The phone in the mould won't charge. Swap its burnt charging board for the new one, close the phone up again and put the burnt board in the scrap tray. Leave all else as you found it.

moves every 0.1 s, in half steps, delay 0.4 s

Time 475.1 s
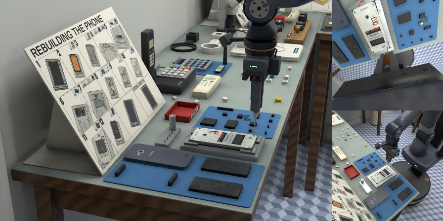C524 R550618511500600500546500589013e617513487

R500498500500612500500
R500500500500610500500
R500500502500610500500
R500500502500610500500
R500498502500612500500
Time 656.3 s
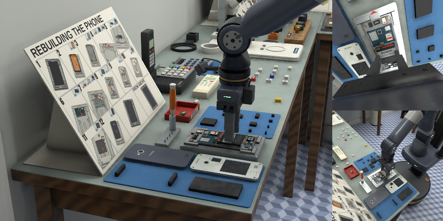C524 R537634509500600500536500593038e598520491

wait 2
R502500500
R502502500
R502504500
R500506500
R502506500
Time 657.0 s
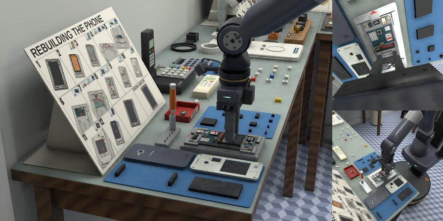C524 R537634509500600500536500593030e598520491

R502506500
R502508500
hold
hold
hold
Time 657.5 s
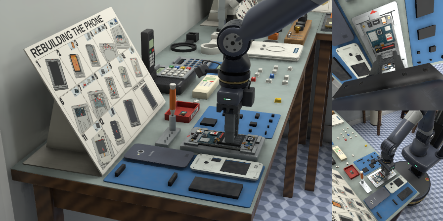C524 R537635509500600500536500593030e597520491

hold
R501488494500500500506
R498470482500500500518
R492470461
R486484440500500500520
R484494430
R484498430500500500521
R487504433
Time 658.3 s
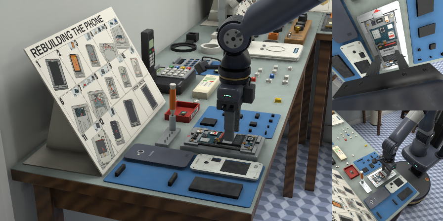C524 R536631506500600500536500593047e599519490

R488510439
R492522459
R496530480
R499522494
R500510498
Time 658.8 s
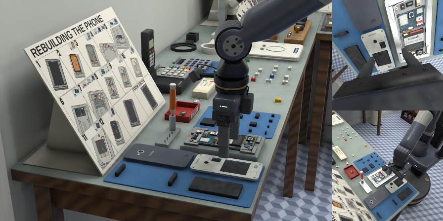C524 R532631487500600501536499593078e598519483

R502504500
hold
hold
hold
R500504500
